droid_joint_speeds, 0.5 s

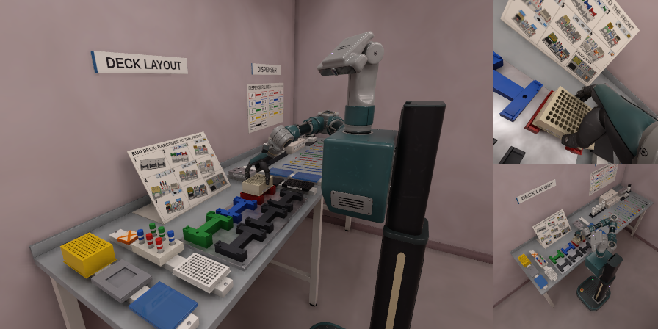R joints 98 57 -97 135 56 -80 82, 453 -119 88, 0 -1 -100, 100 1 0, 74, tips 15 3 124, 24 92 125, 7 93 125, -10 43 56, -22 41 51. Torso joints 596. Base. Camera -82 761 489, 53 -79 -30, -84 -55 -4

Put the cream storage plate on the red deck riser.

[-0.04, 0.00, -0.03, 0.00, -0.06, 0.02, 0.02, 0.38, 0.000, 0.000, 0.000, 0.000, 0.000, 0.000, 0.000, 0.000, 0.000, 0.000, 0.000, 0.000, 0.000, 0.000, 0.000, 0.000, 0.000, 0.000, 0.000]
